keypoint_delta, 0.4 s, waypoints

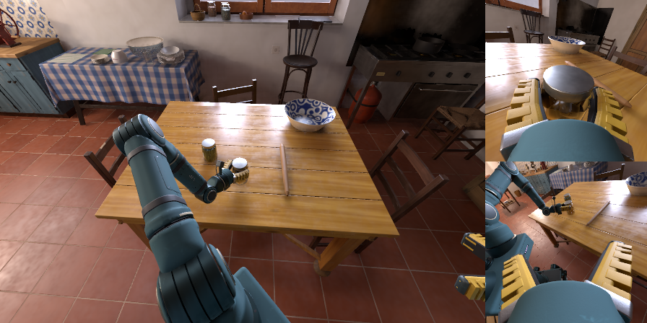R 429 410 135, -67 36 65, 73 14 67, 87. L -17 648 595, 64 10 76, 76 0 -65, 66. Camera 759, 0 71 70, 100 0 0

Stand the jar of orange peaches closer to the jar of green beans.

R500500500 L537500599493499507507499494
